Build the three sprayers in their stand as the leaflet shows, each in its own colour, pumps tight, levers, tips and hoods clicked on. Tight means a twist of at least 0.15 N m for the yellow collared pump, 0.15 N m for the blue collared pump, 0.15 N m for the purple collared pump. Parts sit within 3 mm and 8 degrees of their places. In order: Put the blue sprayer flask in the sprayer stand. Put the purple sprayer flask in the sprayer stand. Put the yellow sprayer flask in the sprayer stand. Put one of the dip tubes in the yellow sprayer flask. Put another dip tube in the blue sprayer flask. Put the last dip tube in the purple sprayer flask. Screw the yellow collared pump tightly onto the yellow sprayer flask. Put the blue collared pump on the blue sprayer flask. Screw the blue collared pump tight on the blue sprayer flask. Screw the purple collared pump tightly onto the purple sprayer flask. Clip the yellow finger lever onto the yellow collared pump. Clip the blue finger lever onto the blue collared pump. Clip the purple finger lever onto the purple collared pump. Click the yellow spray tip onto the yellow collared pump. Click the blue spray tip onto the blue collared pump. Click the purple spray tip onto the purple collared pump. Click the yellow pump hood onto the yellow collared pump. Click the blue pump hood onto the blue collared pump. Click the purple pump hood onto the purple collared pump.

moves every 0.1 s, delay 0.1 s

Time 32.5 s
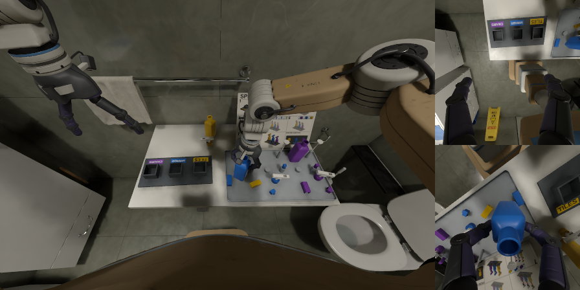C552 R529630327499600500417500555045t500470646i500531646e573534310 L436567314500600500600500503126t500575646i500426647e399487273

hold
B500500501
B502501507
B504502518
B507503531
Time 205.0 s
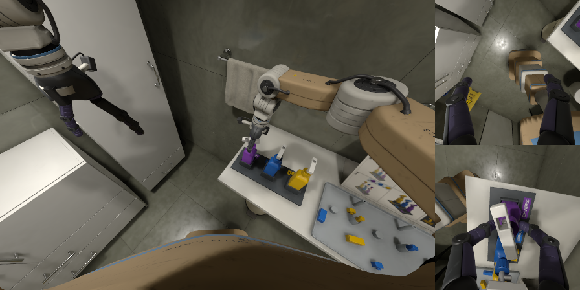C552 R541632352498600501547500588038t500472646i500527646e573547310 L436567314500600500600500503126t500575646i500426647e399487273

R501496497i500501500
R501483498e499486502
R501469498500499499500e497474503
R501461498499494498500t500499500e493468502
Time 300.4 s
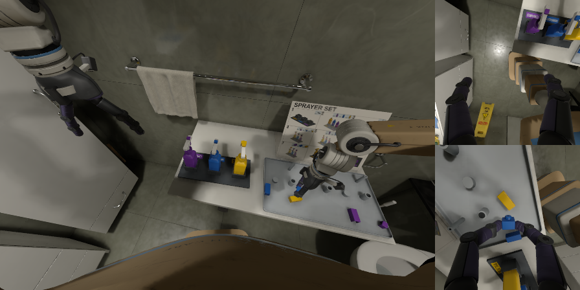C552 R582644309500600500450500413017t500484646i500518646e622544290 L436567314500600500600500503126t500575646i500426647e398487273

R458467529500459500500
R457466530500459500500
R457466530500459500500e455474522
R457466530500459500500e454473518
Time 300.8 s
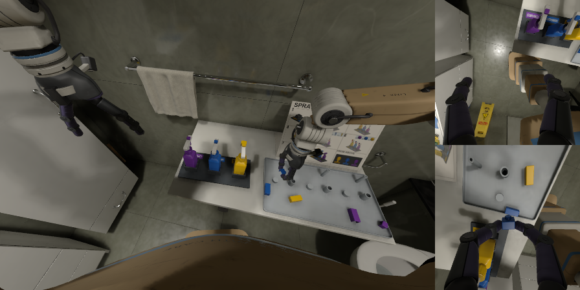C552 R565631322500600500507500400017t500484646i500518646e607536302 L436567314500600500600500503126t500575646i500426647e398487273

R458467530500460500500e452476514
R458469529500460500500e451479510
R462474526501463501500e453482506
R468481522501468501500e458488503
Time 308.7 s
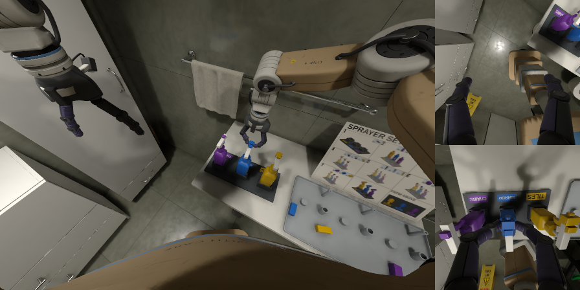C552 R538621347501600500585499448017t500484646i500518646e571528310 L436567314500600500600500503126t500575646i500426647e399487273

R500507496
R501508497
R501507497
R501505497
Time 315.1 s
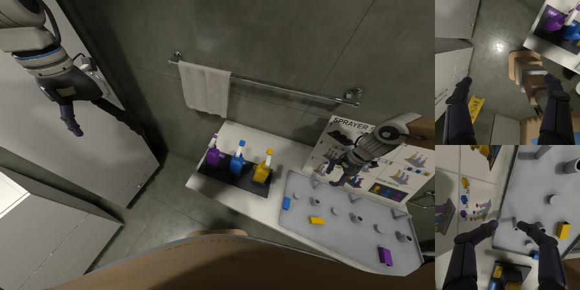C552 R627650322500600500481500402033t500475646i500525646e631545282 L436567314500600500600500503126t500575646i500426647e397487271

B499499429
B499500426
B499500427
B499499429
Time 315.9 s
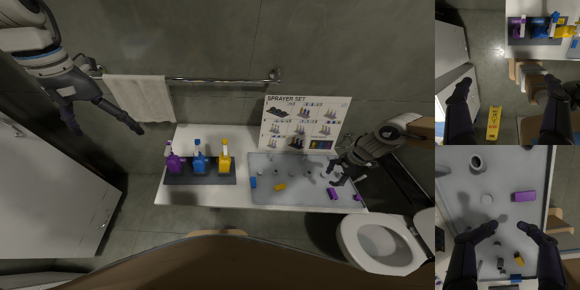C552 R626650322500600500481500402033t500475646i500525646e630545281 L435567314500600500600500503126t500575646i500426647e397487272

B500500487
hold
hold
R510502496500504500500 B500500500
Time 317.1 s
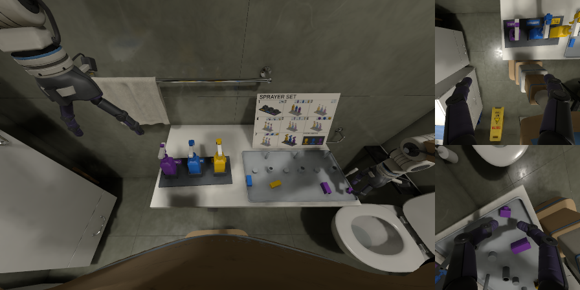C552 R656659313499600500446500416033t500475646i500525646e632553276 L435567314500600500600500503126t500575646i500426647e398488273

R503499497
hold
R499498499
hold
hold
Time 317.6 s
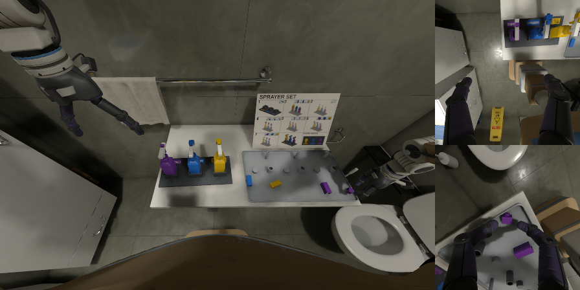C552 R658660313500600500444500417033t500475646i500525646e632554276 L435567314500600500600500503126t500575646i500426647e398488273

hold
hold
hold
R499498498
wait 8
R496499500500491500500
R494502502500482500500
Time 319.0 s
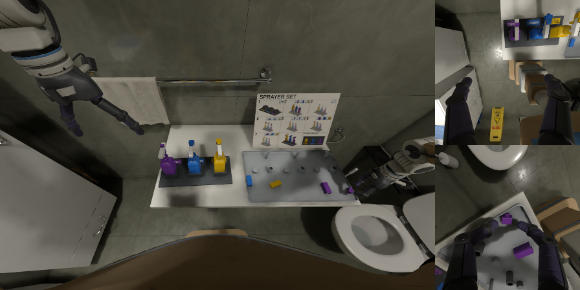C552 R658660312500600500445500416033t500475646i500525646e632554276 L435567314500600500600500503126t500575646i500426647e398487273

R494507502500481500500
R495512501500486500500
R497514500500492500500
R498513499t500505500i500495500
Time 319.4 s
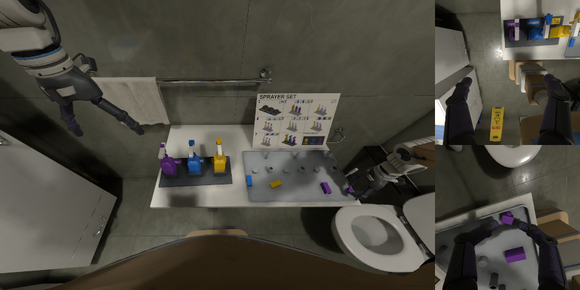C552 R656664314500600500467500406033t500475646i500525646e630557278 L435567314500600500600500503126t500575646i500426647e398488273

hold
R499501498t500505500
R499498499t500505500i500495500
Rt500505500i500495500
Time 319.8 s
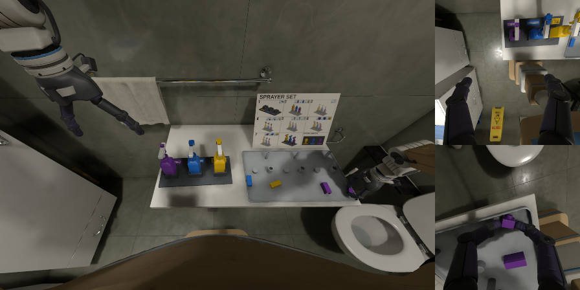C552 R657667314500600500468500405023t500480646i500520646e627561280 L435567314500600500600500503126t500575646i500426647e398487273

Rt500503500i500499500
Rt500506498i500491497
Rt500512495i500482493
Rt500516492i500476489
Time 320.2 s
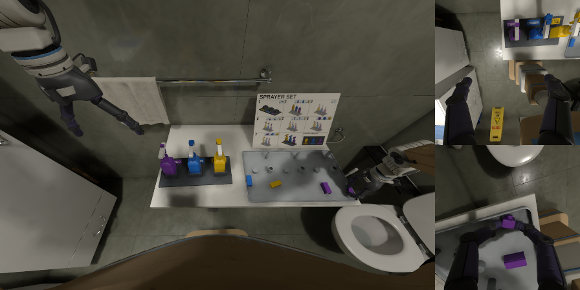C552 R657667314500600500468500405019t500483646i500519647e627561280 L435567314500600500600500503126t500575646i500426647e398487273

hold
Rt500516493i500476489
Ri500476490
hold
R498496499
R497487499
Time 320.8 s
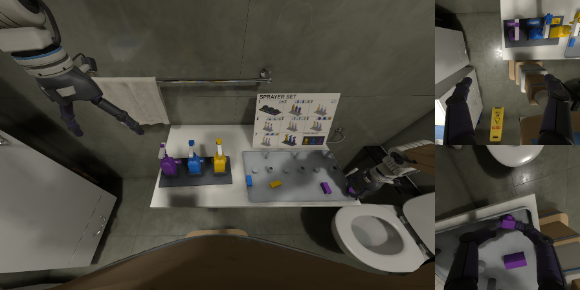C552 R657667314500600500468500405017t500484645i500518646e627561280 L435567314500600500600500503126t500575646i500426647e398487273

R494477500500499500500
R483474502500495500500
R469476506500491500500
R455476511500487500500
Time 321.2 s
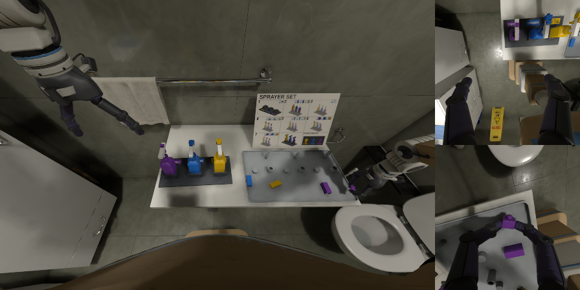C552 R653660315500600500470500404017t500484645i500518646e631553277 L435567314500600500600500503126t500575646i500426647e398488273

R447476514500485500500
R443477514500484500500
R443477514499484501500
R443477514499483501500
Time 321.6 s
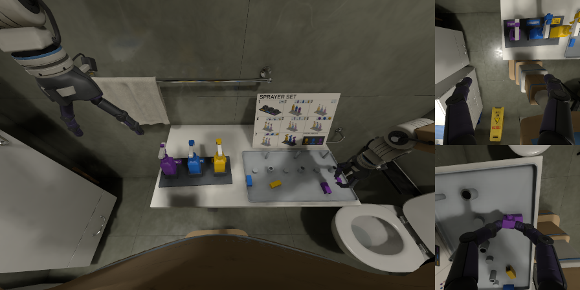C552 R633651320501600501491501400017t500484645i500518646e633545277 L435567314500600500600500503126t500575646i500426647e398488273

R443478514499483500500
R443478514500484500500
R443477514500484501500
R443477514499484501500
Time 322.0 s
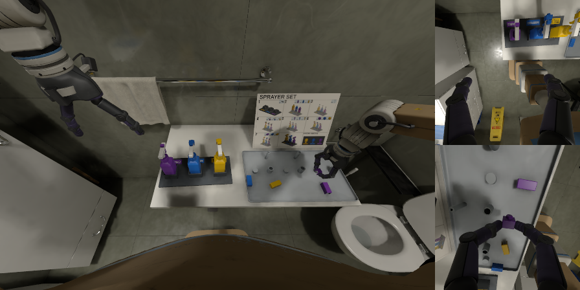C552 R609642327501600501515500401017t500484645i500518646e627541286 L435567314500600500600500503126t500575646i500426647e398487273

R443478514499484500500
R444478514500484500500
R444477514500484500500e461485527
R444477514500484500500
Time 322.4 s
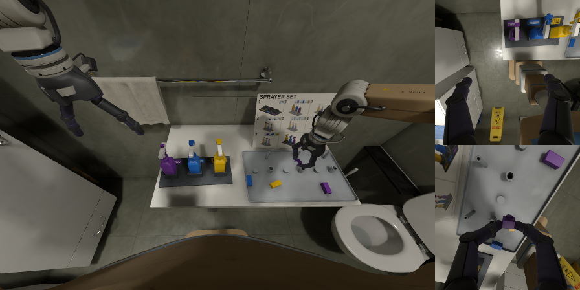C552 R585633334500600500539500408017t500484645i500518646e615537297 L436567314500600500600500503126t500575646i500426647e398487273

R443477514499483501500
R444478514500483501500
R445478514500484500500
R445478513500484500500
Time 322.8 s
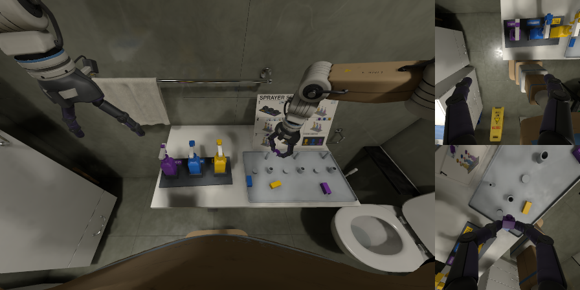C552 R561625340500600500560500420017t500484645i500518646e596532306 L436568314500600500600500503126t500575646i500426647e398488273

R444478513500484501500
R449479513501485501500
R456482511501487500500
R467486507501490500500
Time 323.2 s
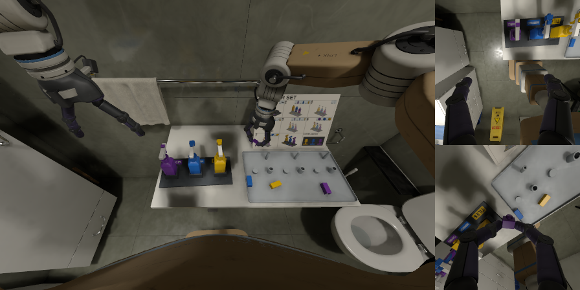C552 R538616347500600500577500436017t500484645i500518646e574528310 L436568314500600500600500503126t500575646i500426647e399488273

R478490505501494500500
R490494502501497501500
hold
hold
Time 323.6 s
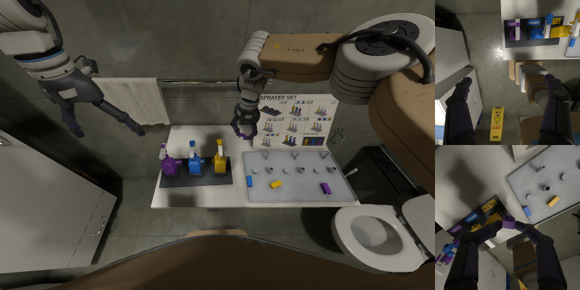C552 R528612350500600500583500445017t500484645i500518646e561527309 L436568314500600500600500503126t500575646i500426647e399488273

R502499498500500500500
hold
hold
hold
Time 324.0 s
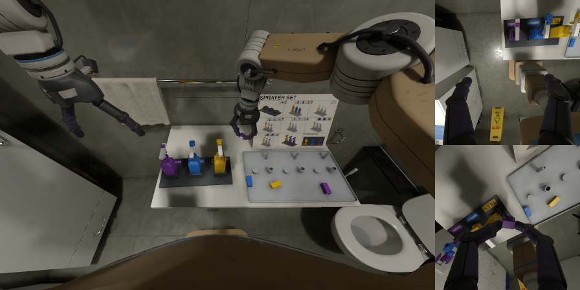C552 R527612350500600500583500445017t500484645i500518646e560526309 L436568314500600500600500503126t500575646i500426647e398488273

hold
R503499498
R504500498
R504500497
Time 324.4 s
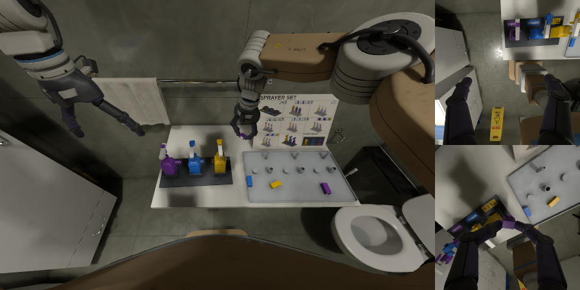C552 R528612350500600500583500445017t500484645i500518646e561526309 L436568314500600500600500503126t500575646i500426647e399488273

hold
hold
hold
B500500504
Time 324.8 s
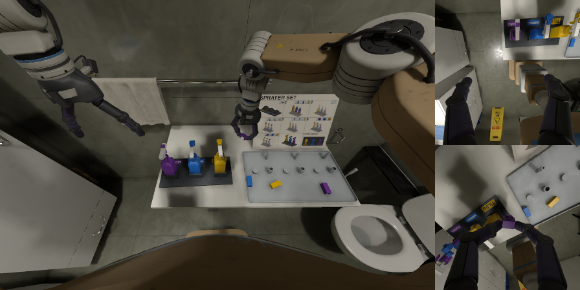C552 R528612350500600500583500445017t500484645i500518646e562527309 L436568314500600500600500503126t500575646i500426647e398488273

B500501513
B501503526
B501504540
B502505552
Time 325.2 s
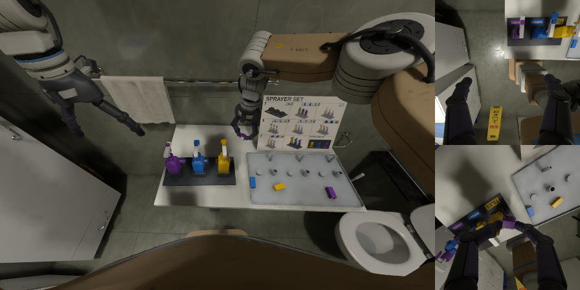C552 R528612350500600500583501445017t500484645i500518646e562527308 L435568314500600500600500503126t500575646i500426647e399488275

B502506561
B502507568
B502507574
B502507575
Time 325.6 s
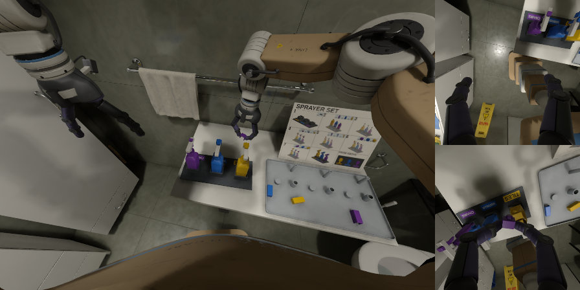C552 R528612350500600500583500445017t500484645i500518646e564526307 L436568314500600500600500503126t500575646i500426647e400488276

B502508578
B502507573
B501507568
R502499498500500500500 B501506561
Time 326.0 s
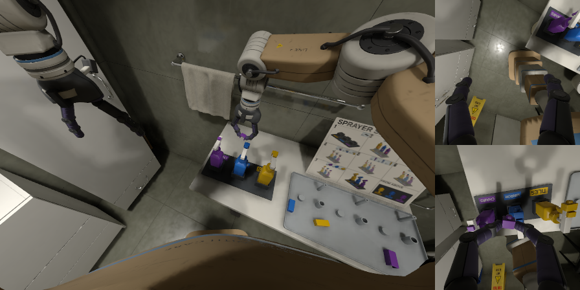C552 R528612350500600500583500445017t500484645i500518646e564526307 L436568314500600500600500503126t500575646i500426647e400488276

R502499498t500515494i500475489 B502505551
B501504539
B501503526
B500501513
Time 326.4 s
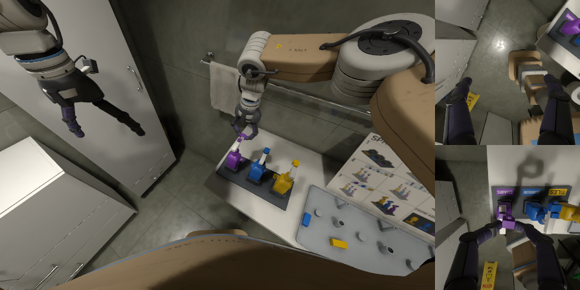C552 R529612350500600500583500445017t500484646i500518646e563527308 L436568314500600500600500503126t500575646i500426647e400488274

hold
hold
hold
hold
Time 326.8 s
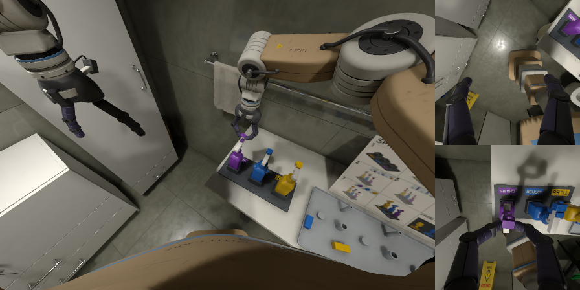C552 R528612350500600500583500445017t500484646i500518646e561527309 L436568314500600500600500503126t500575646i500426647e398488273

R503500499504500507500
R506500500507499514500
R508499500509499516500
R507498500508500514500
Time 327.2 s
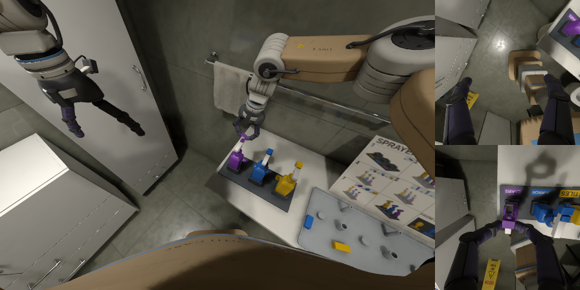C552 R530613350488599507583514446017t500484646i500518646e573527310 L436568314500600500600500503126t500575646i500426647e399488273

R503498499504500509500
hold
hold
hold
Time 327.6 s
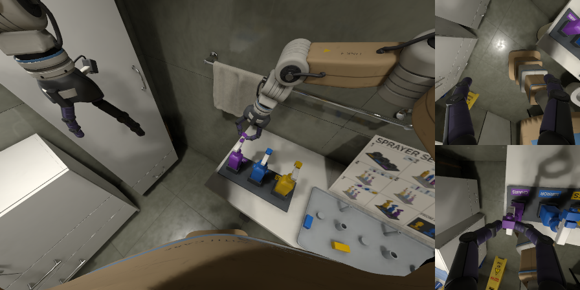C552 R530612351478597512581525447017t500484646i500518646e585529309 L436568314500600500600500503126t500575646i500426647e398488273

hold
hold
hold
hold
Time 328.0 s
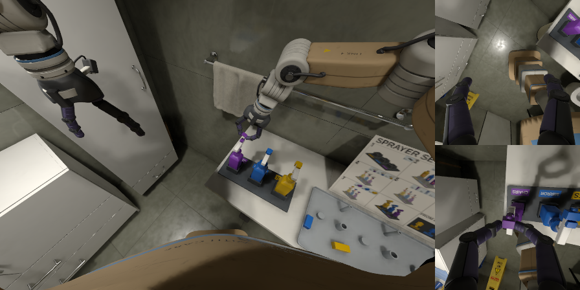C552 R530612351478597512581525447017t500484646i500518646e585529309 L436568314500600500600500503126t500575646i500426647e398488273

hold
R499498499
hold
hold
hold
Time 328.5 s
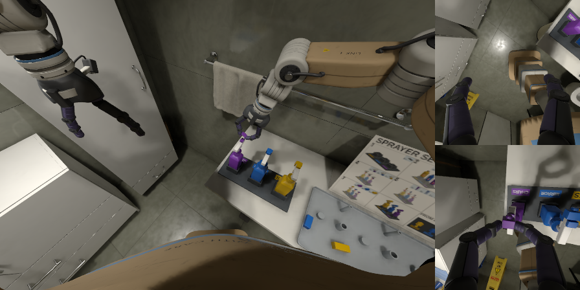C552 R529612351478597512581525447017t500484646i500518646e585529309 L436568314500600500600500503126t500575646i500426647e398488273

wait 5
R504502502 Le504504500
R507506505
R509507506500499501500
R509506505
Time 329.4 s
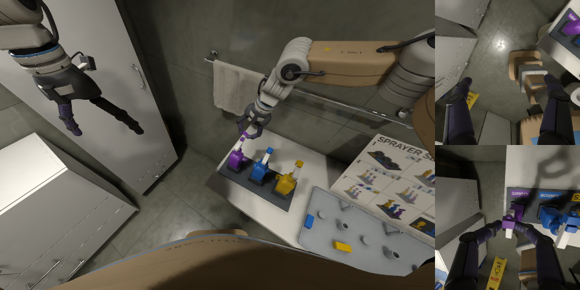C552 R531612353478597512581525447017t500484646i500518646e585529309 L436566314500600500600500503126t500575646i500426647e399487273

R506508502
R502508500
R500506499
R499504498
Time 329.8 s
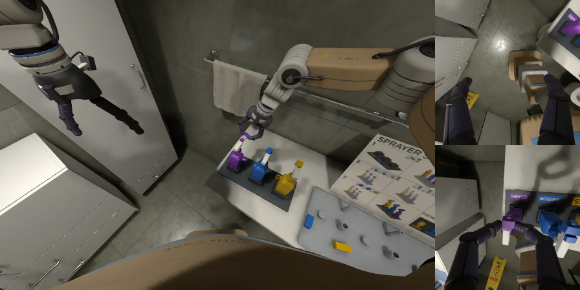C552 R533616354477597511581526448017t500484646i500518646e586531309 L436567314500600500600500503126t500575646i500426647e399487273

R498501499
R498499500
R498499501
R497499501499500499500
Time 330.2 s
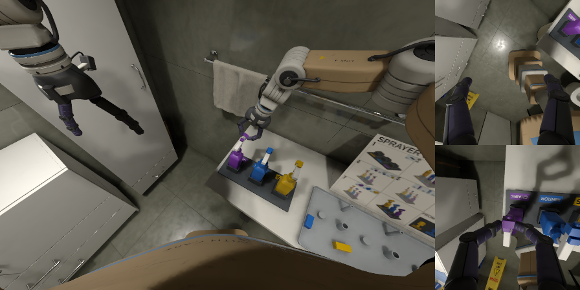C552 R532617354477597511582526448017t500484646i500518646e585532309 L436567314500600500600500503126t500575646i500426647e399487273

R497501501496500494500
R497502501493500489500
R497503500491500486500
R497503499492500487500
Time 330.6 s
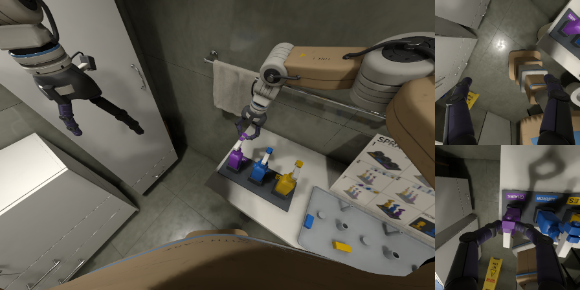C552 R531618356487599504584513447017t500484646i500518646e574531310 L436567314500600500600500503126t500575646i500426647e399487273

R498503497495500492500
R500505496
hold
hold
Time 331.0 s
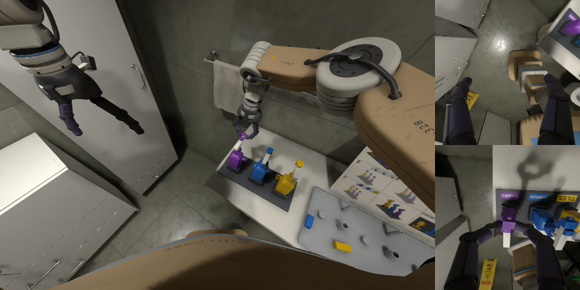C552 R531618356496600498584502446017t500485645i500518646e558533309 L436567314500600500600500503126t500575646i500426647e399487273

hold
hold
R500497496
R501489495
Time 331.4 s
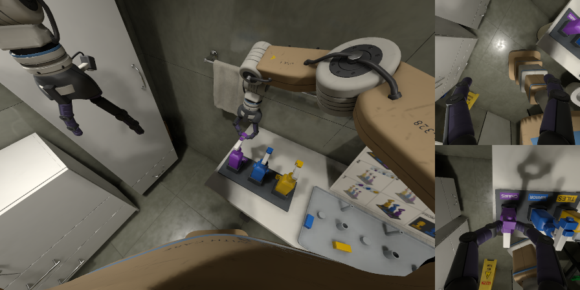C552 R531618356496600498584502446017t500485645i500518646e557533309 L436567314500600500600500503126t500575646i500426647e399487273

R502484495
R502482493
R501486488
R501492484
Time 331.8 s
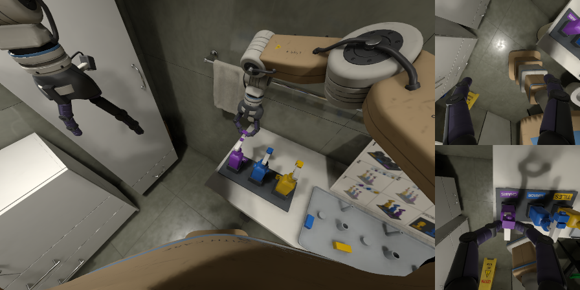C552 R531612354496600498584502446017t500484646i500518646e559529309 L436567314500600500600500503126t500575646i500426647e399487273

R502497487503499505500
R503499493507498511500
R504499497509497514500
R503498498508498514500
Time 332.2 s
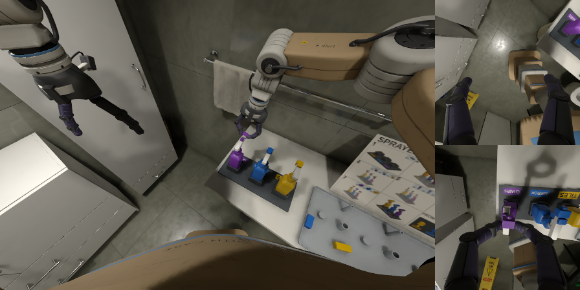C552 R531611351487599505585513448017t500484646i500518646e573527310 L436567314500600500600500503126t500575646i500426647e399487273

R501498498505499510500
hold
hold
hold
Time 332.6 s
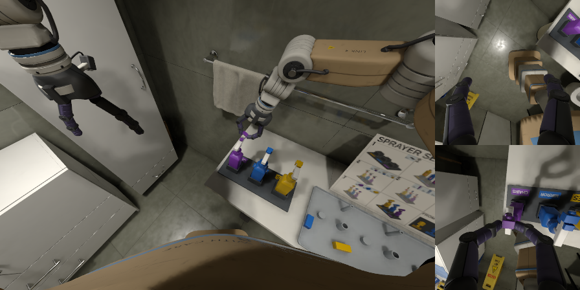C552 R530611351476597511583526451017t500484646i500518646e586529309 L436567314500600500600500503126t500575646i500426647e398487273

hold
hold
R503502502499497500500
R505505505498494500500
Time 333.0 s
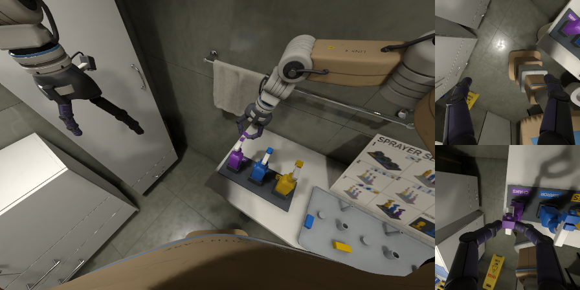C552 R530611351476597510583526451017t500484646i500518646e586529309 L436567314500600500600500503126t500575646i500426647e399487273

R506506507497493501500
R505506507497493501500
R504508504
R501508500
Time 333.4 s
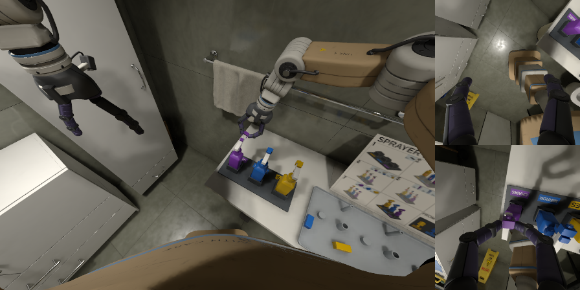C552 R532614354475597503588524459017t500484646i500518646e583530309 L436567314500600500600500503126t500575646i500426647e399487273

R501507498501500500500
R501504498
R500502499
R498500500
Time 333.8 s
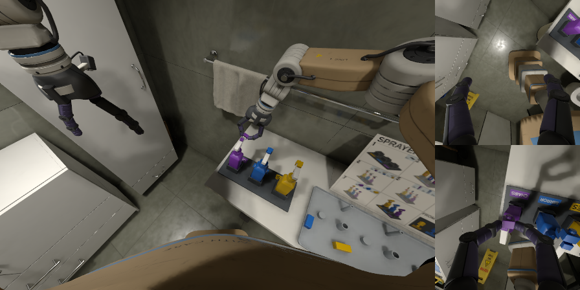C552 R533617354475597504588525459017t500484646i500518646e582532310 L436567314500600500600500503126t500575646i500426647e399487273

R496498501
R496499501499500499500
R497500500496500494500
R498502500493500489500
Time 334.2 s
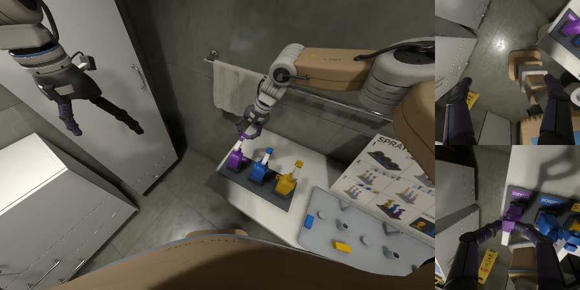C552 R531618355476597502588523458017t500484646i500518646e580533310 L436567314500600500600500503126t500575646i500426647e399487273

R498503499492500487500
R497503499493500487500e427517489
R497499499496500491500
R499497498
